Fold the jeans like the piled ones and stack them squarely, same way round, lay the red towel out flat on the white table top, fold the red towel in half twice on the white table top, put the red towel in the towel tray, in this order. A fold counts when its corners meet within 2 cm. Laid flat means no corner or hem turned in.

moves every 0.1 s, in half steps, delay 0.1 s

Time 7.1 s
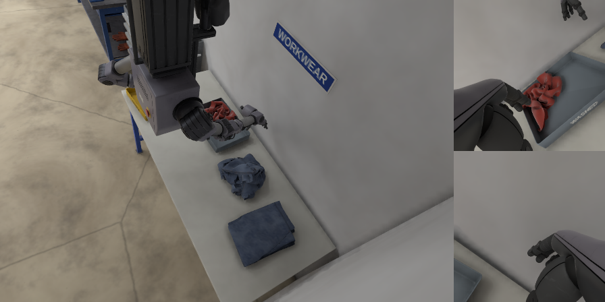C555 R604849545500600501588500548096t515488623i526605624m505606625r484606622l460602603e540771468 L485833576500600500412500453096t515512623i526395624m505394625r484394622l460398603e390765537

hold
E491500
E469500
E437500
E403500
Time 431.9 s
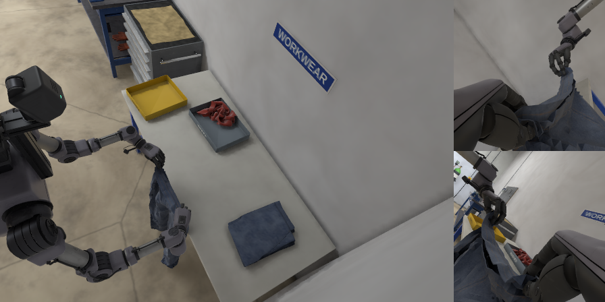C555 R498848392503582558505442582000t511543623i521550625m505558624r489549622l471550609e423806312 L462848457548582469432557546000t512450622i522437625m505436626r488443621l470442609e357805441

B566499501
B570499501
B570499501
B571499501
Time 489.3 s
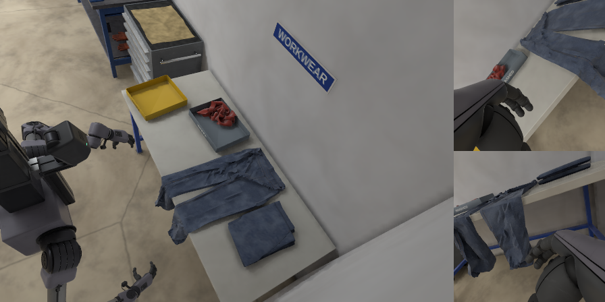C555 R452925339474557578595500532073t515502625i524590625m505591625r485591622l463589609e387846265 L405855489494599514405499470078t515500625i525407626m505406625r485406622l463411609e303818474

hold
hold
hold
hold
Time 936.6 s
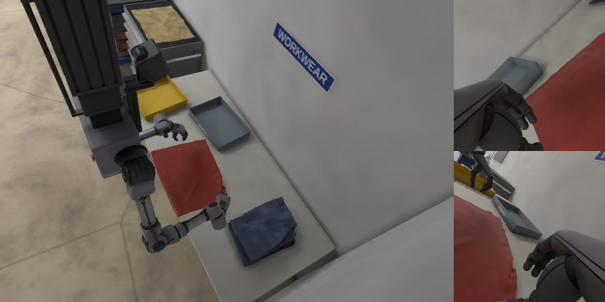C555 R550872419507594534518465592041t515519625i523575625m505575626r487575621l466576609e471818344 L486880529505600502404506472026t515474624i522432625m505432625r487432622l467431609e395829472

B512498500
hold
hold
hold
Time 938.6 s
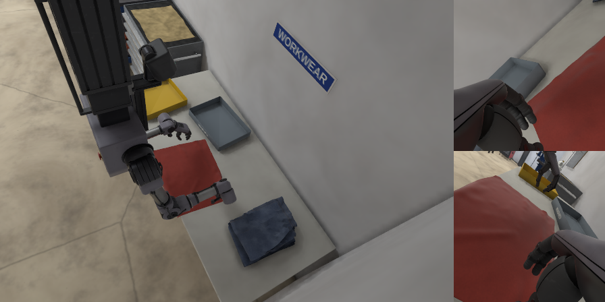C555 R545888438499600503467497594047t515516624i523578625m505578625r486578621l465578609e482828386 L490880531505600502404505472026t515474624i522432625m505432625r487432622l467431609e401829475

R493556512
R497540505
R500514500500500500500
hold
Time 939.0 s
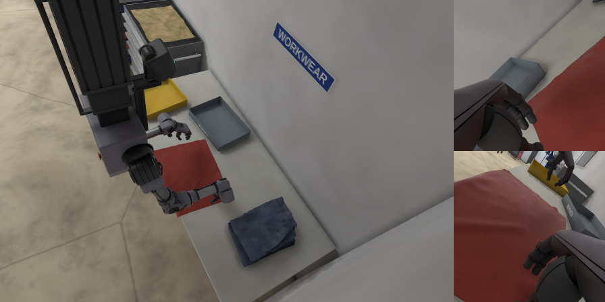C555 R543897440500600500463500593047t515516624i523578625m505578625r486578621l465578609e483827393 L490880531505600502404505472026t515474624i522432625m505432625r487432622l467431609e401829475

hold
hold
R500500500
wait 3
R494506494
R487514490
R484518487
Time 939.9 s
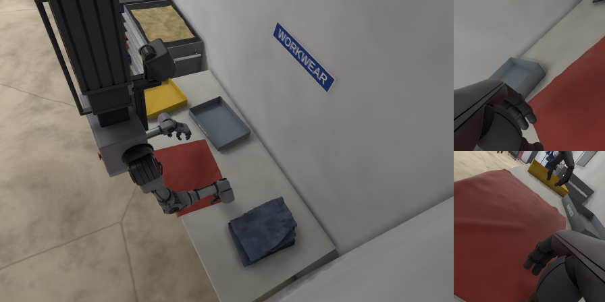C555 R543897440500600500463500593047t515516624i523578625m505578625r486578621l465579609e483827392 L490880531505600502404505472026t515474624i522432625m505432625r487432622l467431609e401829475

R485516489
R491510492
hold
hold
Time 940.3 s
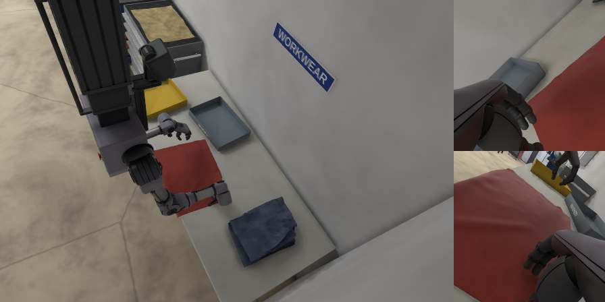C555 R540901438500600500463500593047t515516624i523578625m505578625r486578621l465578609e481828391 L490880531505600502404505472026t515474624i522432625m505432625r487432622l467431609e401829475

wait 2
R499500497
R499502497
R499506497
R500508500
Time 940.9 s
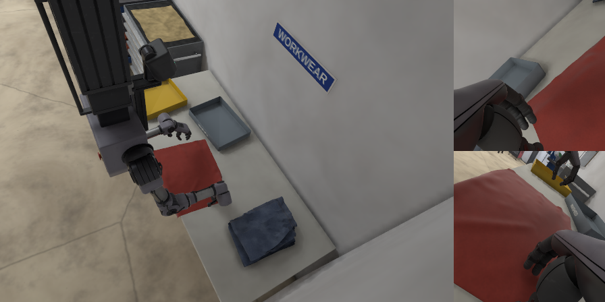C555 R540901437500600500463500593047t515516624i523578625m505578625r486578621l465578609e481828390 L490880531505600502404505472026t515474624i522432625m505432625r487432622l467431609e401829475

R500506500
R502504501
hold
hold
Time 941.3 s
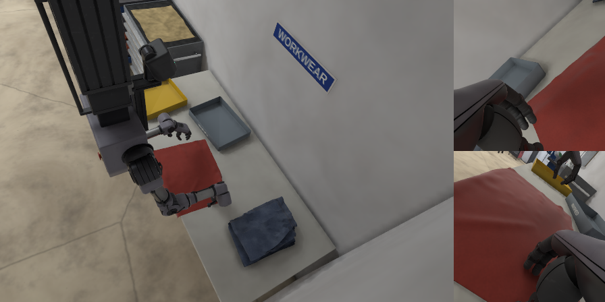C555 R540902437499600500463500593047t515516624i523578625m505578625r486578621l465578609e481828391 L490880531505600502404505472026t515474624i522432625m505432625r487432622l467431609e401829475

hold
Rt500501500i500499500m500499500r500499500l500499500
Rt500504500i500496500m500496500r500496500l501495500
R500502500t500505500i500495500r500495500l501495500
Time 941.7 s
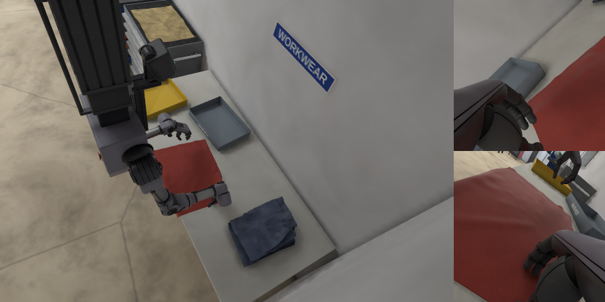C555 R540902437500600500463500593047t515516624i523578625m505577625r486578621l465578609e481828391 L490880531505600502404505472026t515474624i522432625m505432625r487432622l467431609e401829475

Ri500495500m500496500r500495500l501495500
R498504499t500504500i500495500m500496500r500495500l501495500
Rt500504500i500495500m500496500r500496500l501495500
R498506499i500495500m500496500r500496500l501495500
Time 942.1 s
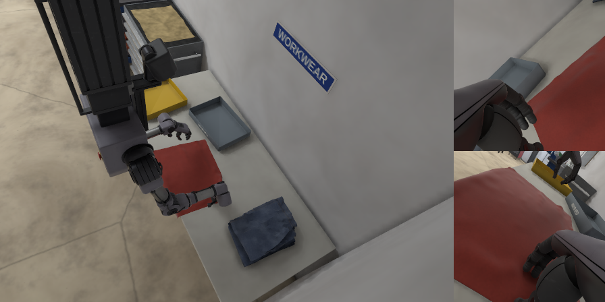C555 R540902437500600500463500593036t515520624i523572625m505572625r487571621l467571609e481828391 L490880531505600502404505472026t515474624i522432625m505432625r487432622l467431609e401829475

Rt500504500i499495500m500496500r500496500l501495500
Rt500504500i499495500m500496500r500496500l501495500
Rt500504500i499494500m500496500r500496500l501495500
Rt500505500i499494500m500496500r500496500l501495500
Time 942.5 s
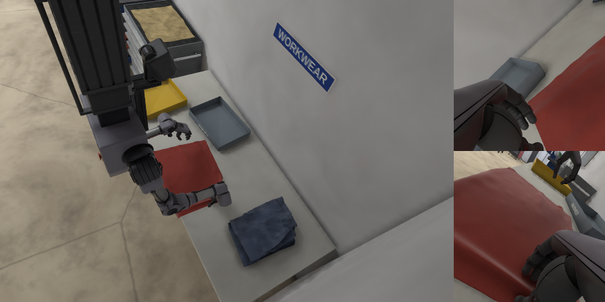C555 R540902437500600500463500593029t515523624i522567626m505567625r487567621l468565609e481828391 L490880531505600502404505472026t515474624i522432625m505432625r487432622l467431609e401829475

Rt500505500i499494500m500496500r500496500l501495500
Rt500505500i499494500m500496500r500496500l501495500
Rt500505500i499494499m500496500r500496500l501495500
Rt500505500i499493499m500496500r500496500l501495500
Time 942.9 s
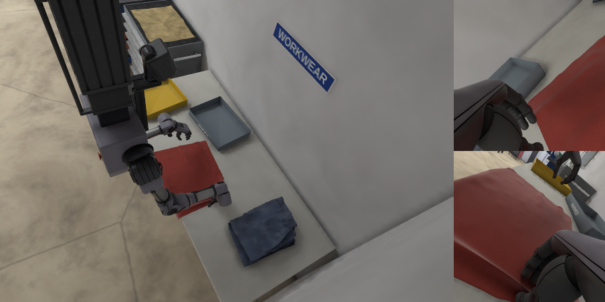C555 R540902437500600500463500593018t515528624i522560626m505562625r488562621l469559609e481828391 L490880531505600502404505472026t515474624i522432625m505432625r487432622l467431609e401829475

Rt500505500i499494500m500495500r500496500l501495500
Rt500505500m500495500r500495500l501495500
Rt500506500i500495500m500495500r500495500l501495500
Rt500506500i499494499m500495500r500495500l501495500
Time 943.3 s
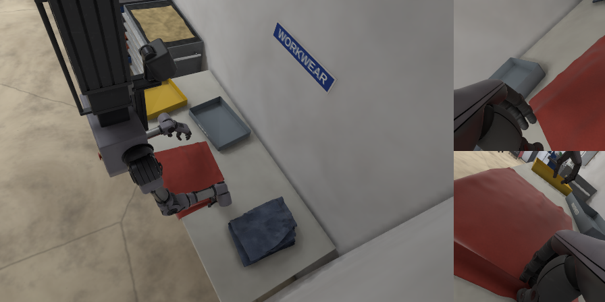C555 R541902437500600500463500593007t515533625i521553626m505556625r488556621l471553609e481828391 L490880531505600502404505472026t515474624i522432625m505432625r487432622l467431609e401829475

Rt500506500m500495500r500495500
Rt501507500i500496499m500495500r500495500
Rt500502500m500494500r500495500
Rt501510497i499494498m500497499
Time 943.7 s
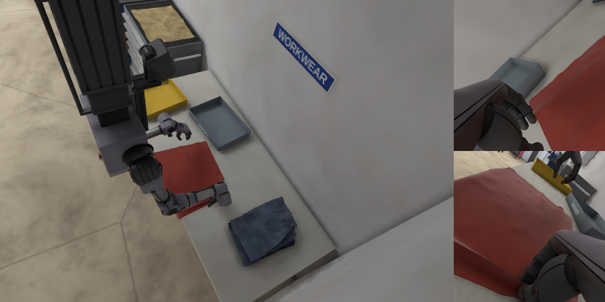C555 R541902437500600500463500593000t515536626i521551626m505552626r489550622l472548610e481828391 L490880531505600502404505472026t515474624i522432625m505432625r487432622l467431609e401829475

Rt502519494i499489496m500495497
Rt503527490i499485494m500493496
Rt503527489
hold
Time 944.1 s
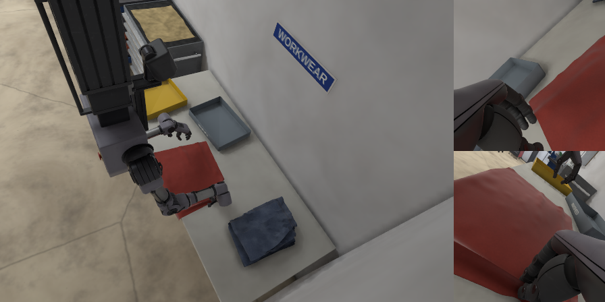C555 R541902437500600500463500593000t515537625i521550625m505551626r489547622l472548609e481828391 L490880531505600502404505472026t515474624i522432625m505432625r487432622l467431609e401829475

R498502499
R497492498
R499484497
R502476497
R503476495
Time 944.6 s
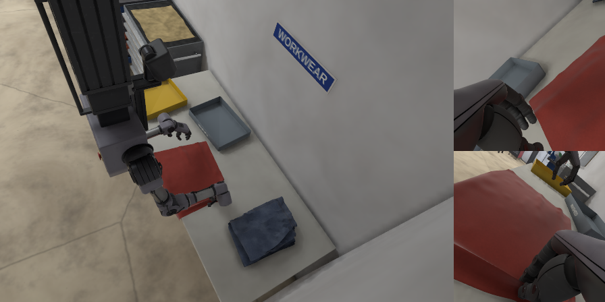C555 R540899437500600500463500593000t515537625i521550625m505551626r489547622l472548609e480828390 L490880531505600502404505472026t515474624i522432625m505432625r487432622l467431609e401829475

R502476497
R502478497
R502478497
R503476495
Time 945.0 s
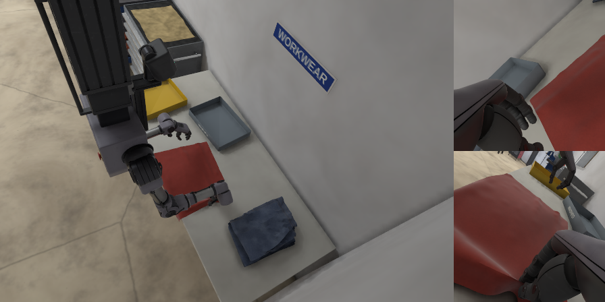C555 R541895436500600500463500593000t514538625i521550625m505551626r489547622l472548609e480828388 L490880531505600502404505472026t515474624i522432625m505432625r487432622l467431609e401829475

R503474495
R504476497
R504476497
R502482497
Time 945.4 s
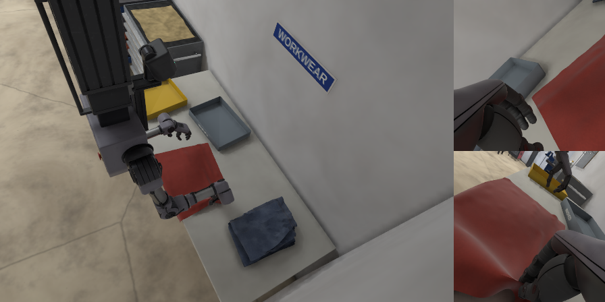C555 R541890435500600500463500593000t514538625i521550625m505551626r489547622l472548609e480828387 L490880531505600502404505472026t515474624i522432625m505432625r487432622l467431609e401829475

R501492498
R500498500501500503500
hold
hold
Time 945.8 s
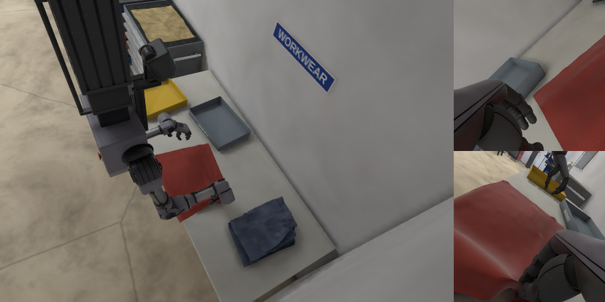C555 R542888435499600500463499593000t514538625i521550625m505551626r489547622l472548609e480828386 L490880531505600502404505472026t515474624i522432625m505432625r487432622l467431609e401829475

hold
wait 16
R499498502
R502484505498504499500
R505470512500506500500
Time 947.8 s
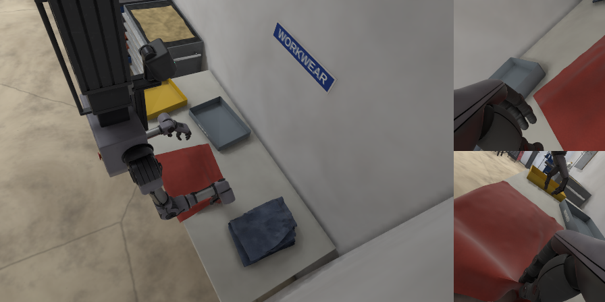C555 R542887435499600500463499593000t513538625i521550625m505551626r489547622l472548609e480828386 L490880531505600502404505472026t515474624i522432625m505432625r487432622l467431609e401829475

R506464515500506500500
R506462517500506500500
R505462516500506500500
R506462515500506500500
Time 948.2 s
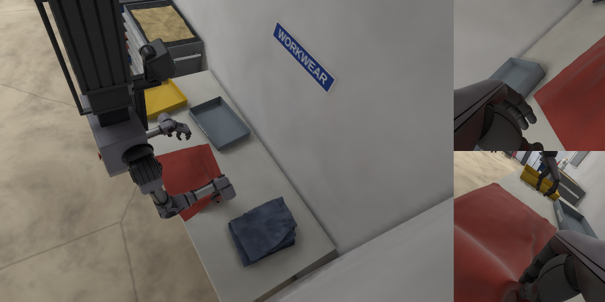C555 R543880438499600500468500595000t513538625i521550625m505551626r489547622l472548609e480828387 L490880531505600502404505472026t515474624i522432625m505432625r487432622l467431609e401829475

R507460516500506500500
R507462516500506500500
R506462517500508500500
R505462516500508500500
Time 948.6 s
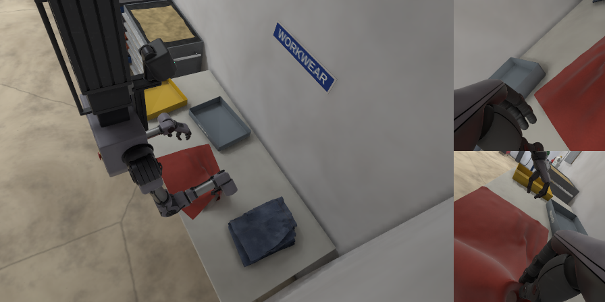C555 R544872441499600500472500596000t513538625i521550625m505551626r489547622l472548609e480828389 L490880531505600502404505472026t515474624i522432625m505432625r487432622l467431609e401829475

R505462516500506500500
R506466515500504500500
R504478509
hold
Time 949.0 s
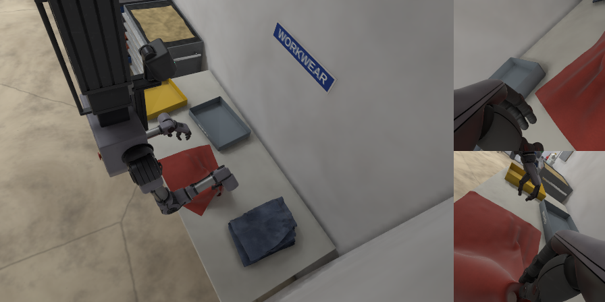C555 R545864445499600500476500597000t513538625i521550625m505551626r489547622l472548609e481828392 L490880531505600502404505472026t515474624i522432625m505432625r487432622l467431609e401829475

hold
hold
R500500500500502500500
hold
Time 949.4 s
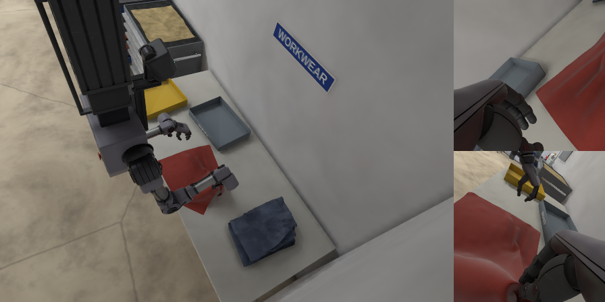C555 R545864445499600500476500597000t513538625i521550625m505551626r489547622l472548609e481828393 L490880531505600502404505472026t515474624i522432625m505432625r487432622l467431609e401829475

hold
hold
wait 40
R510508499499498493500
R519514499497496485500
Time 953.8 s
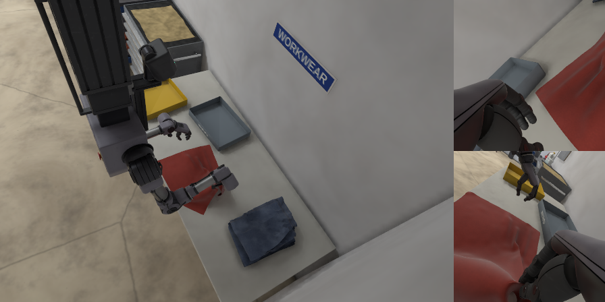C555 R545864445499600500477500597000t513538625i521550625m505551627r489547622l472548609e481828393 L490880531505600502404505472026t515474624i522432625m505432625r487432622l467431609e401829475

R522518498495496481500
R523518497496496479500
R522518494497496480500
R521518496497496480500
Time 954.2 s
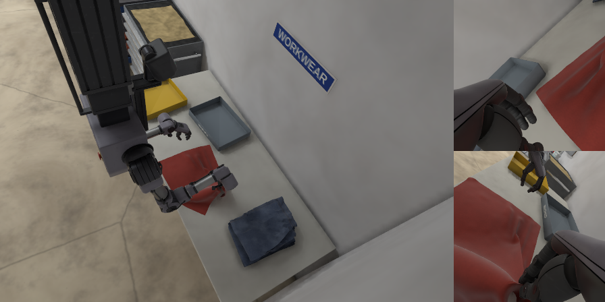C555 R550867444511599498475505597000t513539625i521550625m505551627r489547622l472548609e480828394 L490880531505600502404505472026t515474624i522432625m505432625r487432622l467431609e401829475

R520518497496496479500
R522520498496496479500
R521518496496496479500
R522518494496496479500
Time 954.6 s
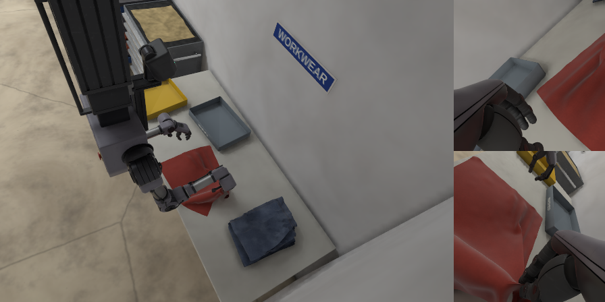C555 R555871443526597496473511596000t513539625i521550625m505551627r489547622l472548609e478828396 L490880531505600502404505472026t515474624i522432625m505432625r487432622l467431609e401829475

R521520496497496480500
R518518496496496482500
R514510496498498487500
hold
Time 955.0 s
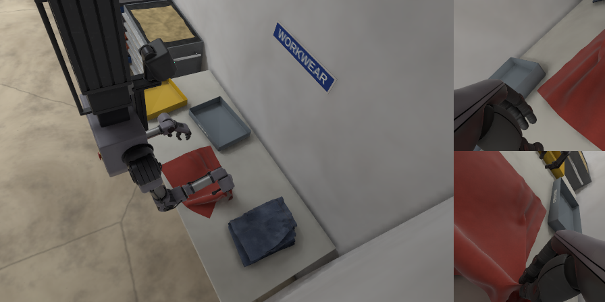C555 R560875442539592494472518594000t513539625i521550625m505551627r489547622l472548609e476828396 L490880531505600502404505472026t515474624i522432625m505432625r487432622l467431609e401829475

hold
hold
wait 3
R497508501
R496514500
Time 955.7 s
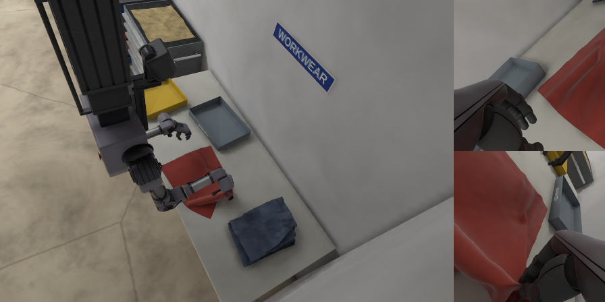C555 R561875442541591494472519594000t513539625i521550625m505551627r489547622l472548609e476828396 L490880531505600502404505472026t515474624i522432625m505432625r487432622l467431609e401829475

R494516499
R494514499
R493516501
R491516500
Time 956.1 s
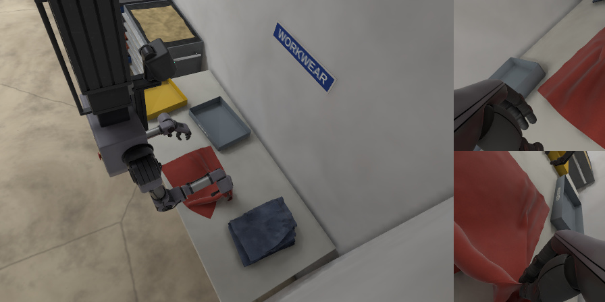C555 R560878442541591494472519594000t513539625i521550625m505551627r489547622l472548609e474829396 L490880531505600502404505472026t515474624i522432625m505432625r487432622l467431609e401829475

R489512499
R487508499
R486506501
R483506502
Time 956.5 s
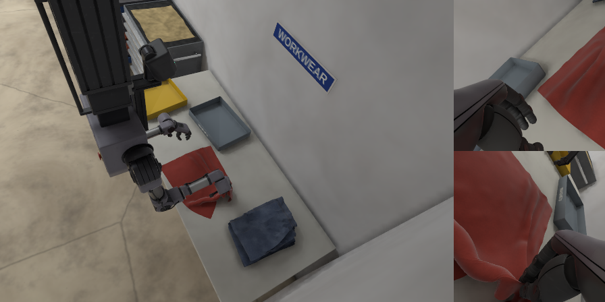C555 R558881442541591494472519594000t513539625i521550625m505551627r489547622l472548609e472829396 L490880531505600502404505472026t515474624i522432625m505432625r487432622l467431609e401829475

R484506500
R484506500
R486504501
R486504501
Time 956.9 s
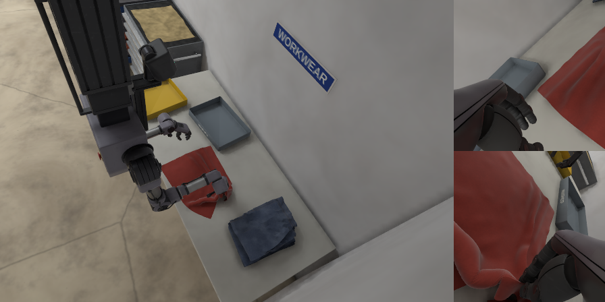C555 R554882442541591494472519594000t513539625i521550625m505551627r489547622l472548609e469829396 L490880531505600502404505472026t515474624i522432625m505432625r487432622l467431609e401829475

hold
R496502500
hold
hold
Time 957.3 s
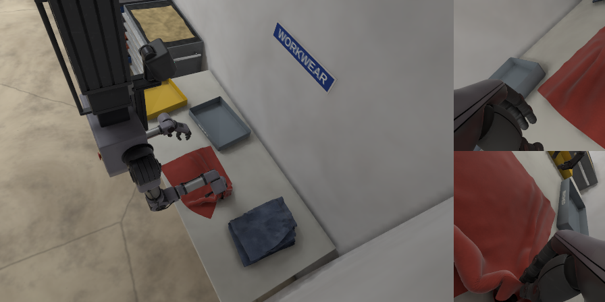C555 R552883442541591494472519594000t513539625i521550625m505551627r489547622l472548609e467830396 L490880531505600502404505472026t515474624i522432625m505432625r487432622l467431609e401829475

hold
hold
hold
hold
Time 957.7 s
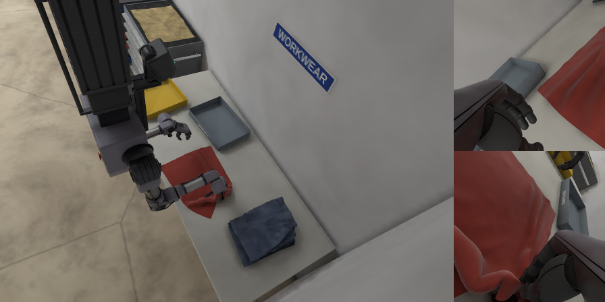C555 R552883442541591494472519594000t513539625i521550625m505551627r489547622l472548609e467830396 L490880531505600502404505472026t515474624i522432625m505432625r487432622l467431609e401829475

hold
hold
hold
R503500499
R512498495
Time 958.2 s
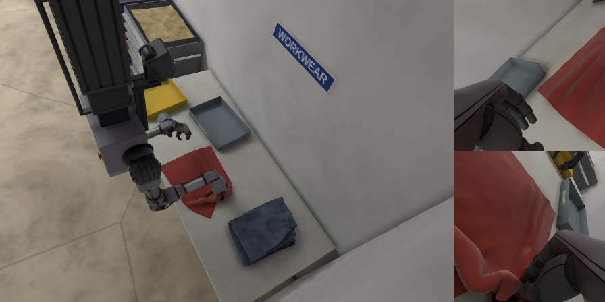C555 R552883442541591494472519594000t513539625i521550625m505552627r489547622l472548609e467830396 L490880531505600502404505472026t515474624i522432625m505432625r487432622l467431609e401829475

R524498490
R530496487
R533496486
R530496487
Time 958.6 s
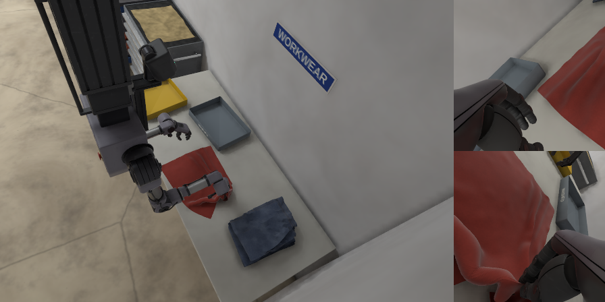C555 R557882440541591494472519594000t513539625i521550625m505552627r489547622l472548609e471829394 L490880531505600502404505472026t515474624i522432625m505432625r487432622l467431609e401829475

R530498487
R526500490500498504500
R521504491501496510500
R517510491501496514500
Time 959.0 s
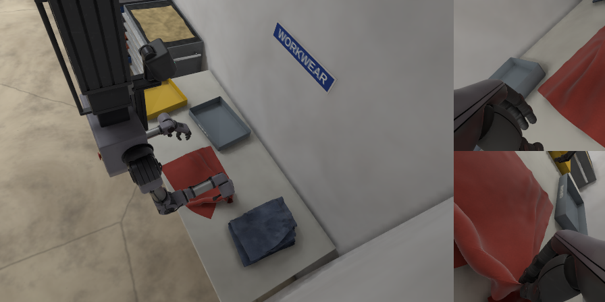C555 R563882438539592494471518594000t513539625i521550625m505552627r489547622l472548609e477828392 L490880531505600502404505472026t515474624i522432625m505432625r487432622l467431609e401829475

R514514492501494519500
R514516492502494522500
R514516492502494522500
R512516491501492523500
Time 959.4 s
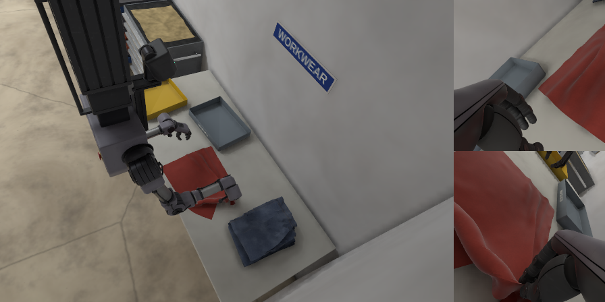C555 R565886436525597497465512593000t512539625i521549625m505552627r489547622l472548609e490825391 L490880531505600502404505472026t515474624i522432625m505432625r487432622l467431609e401829475

R511516492501492523500
R513516493502494522500
R513518493502494522500
R513516493502494522500
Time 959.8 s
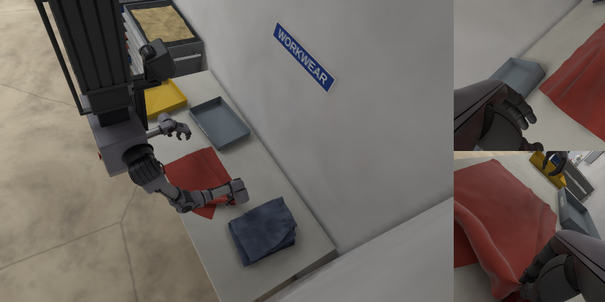C555 R567889434510599499459505591000t512539625i521549625m505552627r489547622l472548609e499821392 L490880531505600502404505472026t515474624i522432625m505432625r487432622l467431609e401829475

R513514493503494520500
R507508495502496513500
hold
hold
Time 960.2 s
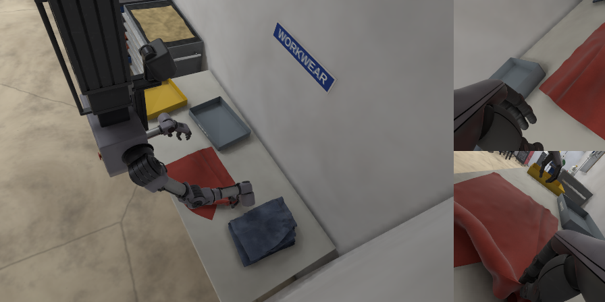C555 R569891433499600501456499590000t512539625i521549625m505552627r489547622l472548609e510814396 L490880531505600502404505472026t515474624i522432625m505432625r487432622l467431609e401829475

hold
hold
Rt504517494i499493497m500497497r500505501l499505501
Rt503498499i501509501m500510499r499517501l497517501
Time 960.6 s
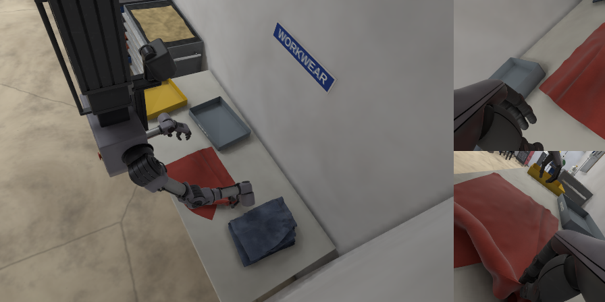C555 R568891433499600500456499590000t512539625i521549625m505552627r489547622l472548610e510814396 L490880531505600502404505472026t515474624i522432625m505432625r487432622l467431609e401829475

Rt503483500i502522501m500519499r498526500l495522501
Rt503480500i502524501r498519500l496519500
Rt501482500i502519499m500514500r499509499l498509499
Rt500492499i501509498r499505499l499505499
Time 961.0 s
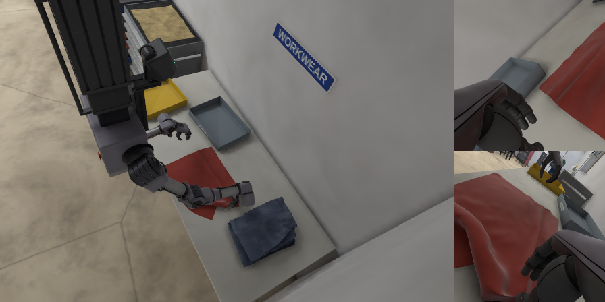C555 R568891433499600500456499590032t515523625i522570627m505569626r487571622l467571611e510814396 L490880531505600502404505472026t515474624i522432625m505432625r487432622l467431609e401829475

Rt500498500l499504499
Rr500503500
hold
Rm500501500
hold
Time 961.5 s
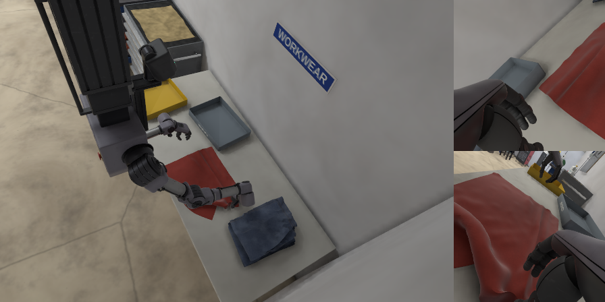C555 R568891433499600500456499590042t515518625i523575625m505575626r487575622l466576609e510814396 L490880531505600502404505472026t515474624i522432625m505432625r487432622l467431609e401829475

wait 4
R500488500
R498474499
R497468501
R496468500
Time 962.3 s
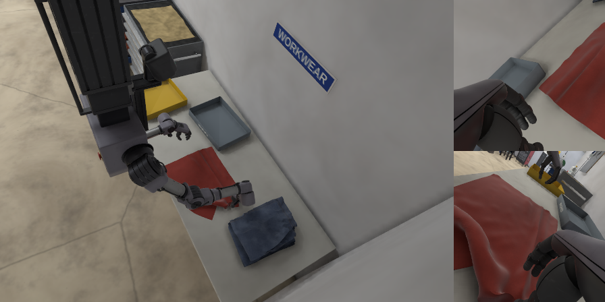C555 R568889433499600500456499590042t515518625i523575625m505575626r487575622l466576609e509815395 L490880531505600502404505472026t515474624i522432625m505432625r487432622l467431609e401829475

R496468495502502501500
R494468490505506503500
R490470481510514503500
R485470473516518504500
